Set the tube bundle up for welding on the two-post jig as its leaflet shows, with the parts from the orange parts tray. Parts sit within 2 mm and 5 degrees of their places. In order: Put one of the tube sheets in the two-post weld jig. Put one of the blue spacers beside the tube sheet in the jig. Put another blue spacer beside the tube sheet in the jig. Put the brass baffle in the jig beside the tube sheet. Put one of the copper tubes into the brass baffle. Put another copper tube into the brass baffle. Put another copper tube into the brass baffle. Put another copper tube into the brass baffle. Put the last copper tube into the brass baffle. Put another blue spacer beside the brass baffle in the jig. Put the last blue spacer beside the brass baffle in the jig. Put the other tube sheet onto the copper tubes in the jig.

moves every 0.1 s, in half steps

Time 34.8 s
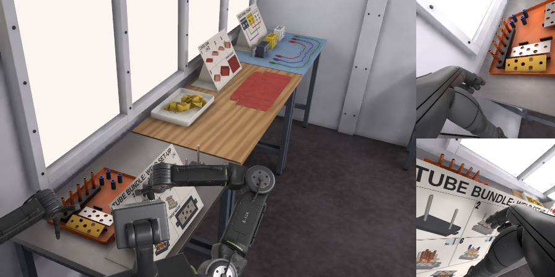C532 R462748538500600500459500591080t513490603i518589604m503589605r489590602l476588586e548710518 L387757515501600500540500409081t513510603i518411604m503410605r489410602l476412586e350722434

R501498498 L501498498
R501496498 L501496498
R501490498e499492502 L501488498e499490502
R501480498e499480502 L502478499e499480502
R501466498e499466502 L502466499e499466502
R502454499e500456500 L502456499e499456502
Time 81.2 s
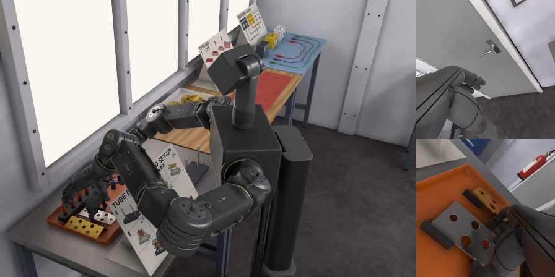C532 R405804580500600500462500408036t513506594i513573595m505537563r492534556l482533550e466715624 L428694476500600501599500511081t513510603i518411604m503410605r489410602l476412586e494659416

hold
hold
hold
R503506500t499502498i500496497
R503508500t500505497i500494497
Rt500505497
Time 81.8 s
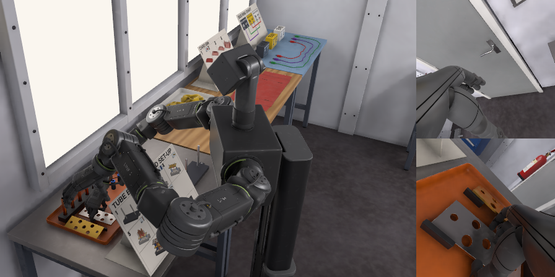C532 R404805581500600500462500408033t513508592i513571592m505537563r492534556l482533550e466715623 L428694476500600501599500511081t513510603i518411604m503410605r489410602l476412586e494659416

Rt500501500i500499500
Rt500503501i501496501m500500499r500500499
Rt500506500i501493500m500500497r500500497l501501498
Rt500507500i501491499
Rm500500497
Rt500508500m500500497r500500498l500500498
Rt500508499r500500498
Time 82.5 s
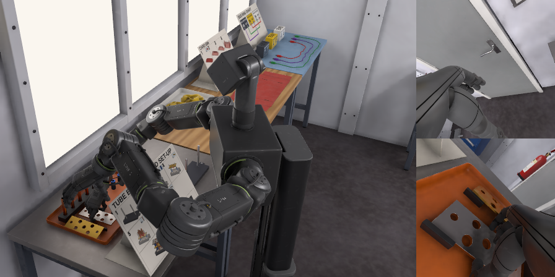C532 R404805580500600500462500408032t513509592i513570592m505537558r492534552l482534547e466716623 L428694476500600501599500511081t513510603i518411604m503410605r489410602l476412586e494659416

hold
Rm500500497r500500498l500500498
R501500499
R503496497
R503494497m500500498r500500498l500501498
R503492497
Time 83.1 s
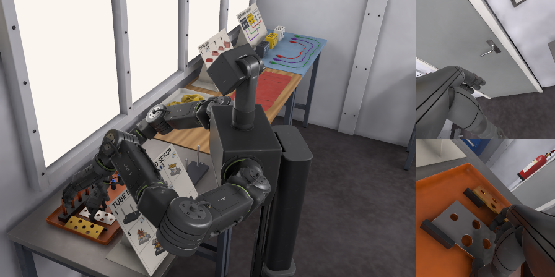C532 R405805580500600500462500408031t513509592i513570592m505537555r492534550l482534544e466715623 L428694476500600501599500511081t513510603i518411604m503410605r489410602l476412586e494659416

R503490497t500505500i501495499m500501498r499501498
R503490497t500504500m500501500r499501500
R501490499m500500501l500500501
R501488499t500505499i501495499
R503488500t500507498i501494498r500501500
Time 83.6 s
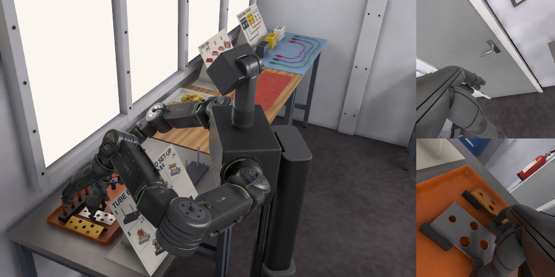C532 R404803580500600500462500408027t513512592i514566591m505537554r491535549l482534544e466714624 L428694476500600501599500511081t513510603i518411604m503410605r489410602l476412586e495659416

Rt500507498i500495499r500501499
R503494500t501507498i500494499m500500499l500500499
Rt501501500i500497501m500499508r500498507l500498506
Rt501500500i500496501
Rt500500501i500496501m500500507
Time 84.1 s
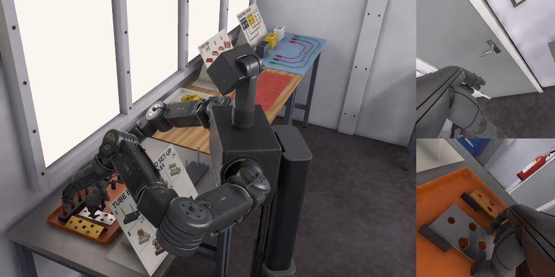C532 R405802580500600500462500408017t514518590i514559591m505536560r491533553l482533548e466713625 L428694476500600501599500511081t513510603i518411604m503410605r489410602l476412586e495659416

Rt500503500
Rt501504500i501495500
Rt501504500i501495500
R503490500t501508500i501495500
R503472500t500509500i500495500
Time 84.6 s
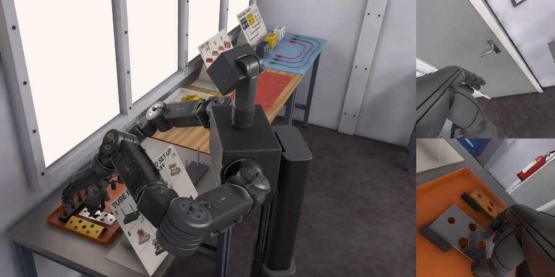C532 R405802580500600500462500407010t514522590i515553591m505537562r491533555l482532550e466713625 L428694476500600501599500511081t513510603i518411604m503410605r489410602l476412586e495659416

R507450504500494500500t500502499i500497499
R512432513500484500500t500497500i499500500
R525428523500472500500t500498500i500503500e509456536
R536434535500464500500
R547448541500456500500t500498500i499505500
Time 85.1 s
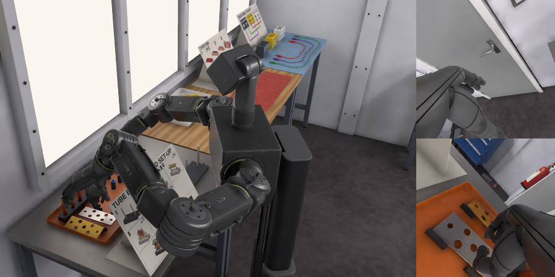C532 R407791583500600500473500404006t515526590i515552591m505537562r491533555l482532550e468706631 L428694476500600501599500511081t513510603i518411604m503410605r489410602l476412586e495660416

R548464542500454500500t500498500
R547480541499452499500t500496500i499505500
R544490538499452499500t500497500
R541496535499452499500t499495500i499504500
R539498532501452499500
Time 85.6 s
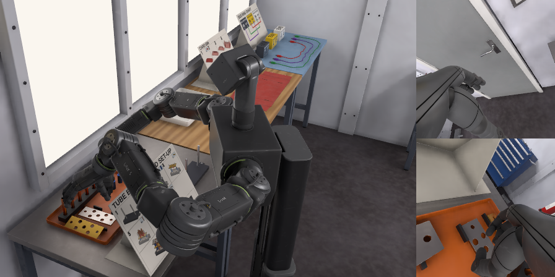C532 R416786591500600500505500400013t514521590i514558591m505537562r491533555l482532550e471704636 L428694477500600501599500511081t513510603i518411604m503410605r489410602l476412586e495660416

R537498531501454499500t499495500i499504500
R537500531501454499500e496496496
R537500531499454499500t500496500i500504500
R537500531500452500500t500497500i500503500
R535500528500452500500t500496500i500504500
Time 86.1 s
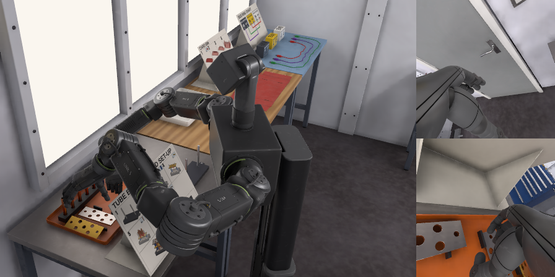C532 R423786597500600500537500407022t513515590i514563592m505537562r491533555l482532550e472703637 L428694477500600501599500511081t513510603i518411604m503410605r489410602l476412586e494659416

R533502529501452499500t499496500i499503500
R532502528501454499500t499496501i499504500
R532502525501454499500t499496501i499504500
R530502523500454500500t500496501i500505501
R531502521500452500500t500496502i500504502e490494493
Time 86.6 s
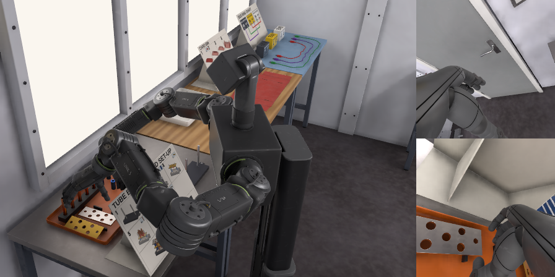C532 R429787603500600500564500423031t512510591i513569592m505537562r491533555l482532550e472704636 L428694477500600501599500511081t513510603i518411604m503410605r489410602l476412586e494659416

R529502522500452500500i500503503
R528504521501452499500t500497504i500503504e481484488
R526504519501454499500t500496505i500504505e478482485
R522506518501454499500t500496505
R519504515500458500500t500496504i500504504e481484485
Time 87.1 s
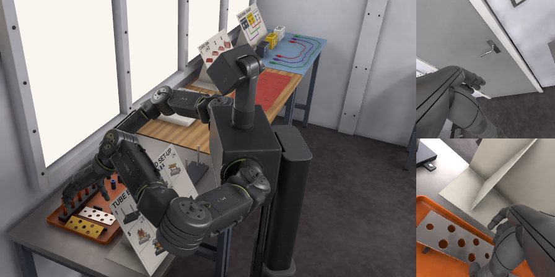C532 R434788607500600500586500448039t512504597i513576598m505537562r491533555l482532550e469701635 L428694477500600500599500511081t513510603i518411604m503410605r489410602l476412586e494659416

R515504510500468500500t500496504i500503504
R511502506500478500500
hold
hold
hold
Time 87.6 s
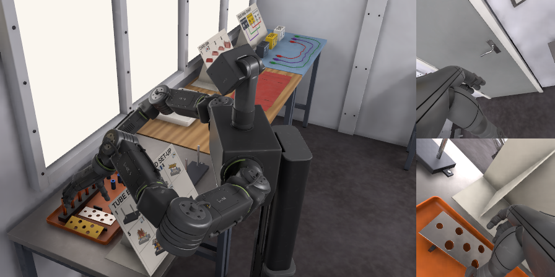C532 R436789608500600500593500462045t513500601i513579602m505537562r491533555l482532550e468699634 L428694477500600500599500511081t513510603i518411604m503410605r489410602l476412586e494660416

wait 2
Rt500498501i501503501m499500508
Rt500494503i504505503m499509527
Rt501492502i505508502m499534540
Rt502492501i505507501m501545534
Rt500496500i504504500m501543517
